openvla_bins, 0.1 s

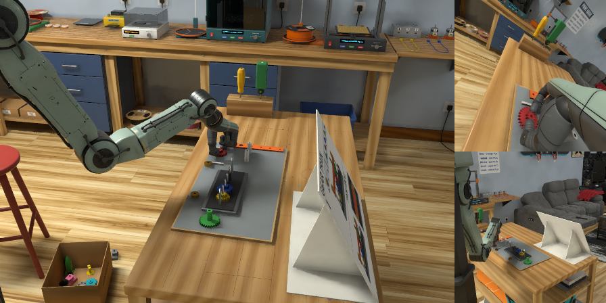R -23 4 1545, -1 88 47, 56 -39 73, 7, tips 22 37 128, 24 74 130, 8 52 78, -13 50 70. Base. Camera 740, 1 -88 -47

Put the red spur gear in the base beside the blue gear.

128 127 128 128 128 128 0 128 128 128 128 128 128 128 128 128 128 128 128 128 128 128
